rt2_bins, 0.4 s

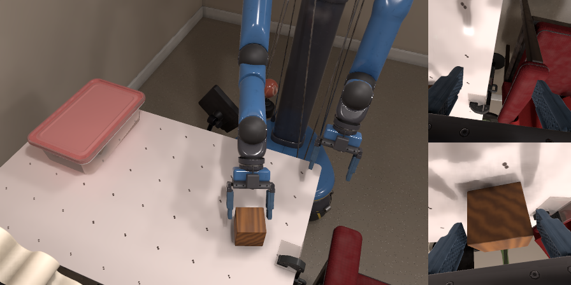R 757 8 60, 61 24 -76, -38 93 0, 94. L 557 179 101, 40 0 -92, 0 100 0, 94. Camera 1279 86 881, -64 -23 -73, -37 93 3

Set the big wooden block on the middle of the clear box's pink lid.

0 146 135 110 128 128 128 0 128 128 128 128 128 128 0
